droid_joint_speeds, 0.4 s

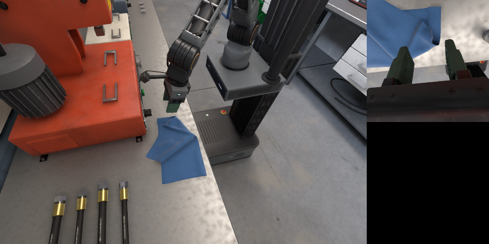R joints -40 25 98 -13 45 -132, 465 303 116, 26 1 -97, 1 -100 0, 50. Torso joints 504. Camera 525 728 578, -15 -58 -80, -97 24 1

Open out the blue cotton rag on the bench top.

[-0.07, 0.30, -0.39, 0.08, 0.06, -0.28, 0.61, 0.000]
